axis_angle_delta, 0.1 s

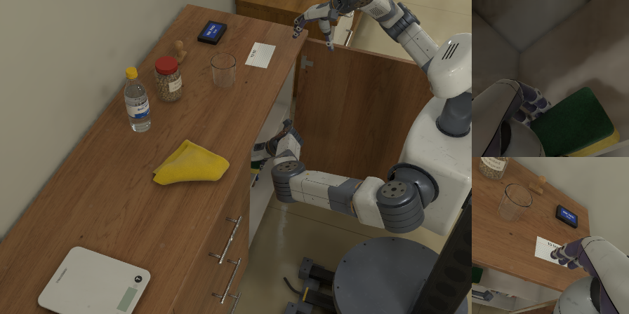R 519 -167 995, 0 0 -100, 100 0 0, 96, tips 15 -12 123, 21 106 124, 4 106 125, -13 107 122, -28 104 102. L 639 -30 484, 14 5 -99, -92 -37 -14, 47, tips 15 -14 125, 21 -76 125, 4 -76 125, -13 -70 121, -28 -71 109. Base. Camera -47 1060 1987, 38 -54 -75, -83 -57 0

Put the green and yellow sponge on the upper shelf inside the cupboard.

right position: 0.0 0.0 0.0
left position: 2.6 0.8 -1.3; rotation: -0.20 -0.84 0.50 0.5; gripper: 3.2; thumb: 0.0 -0.8 0.0; index: 0.0 0.4 0.0; middle: 0.0 0.2 0.0; ring: 0.0 0.0 0.1; little: 0.0 0.0 0.0
base: 0.0 0.0 0.0
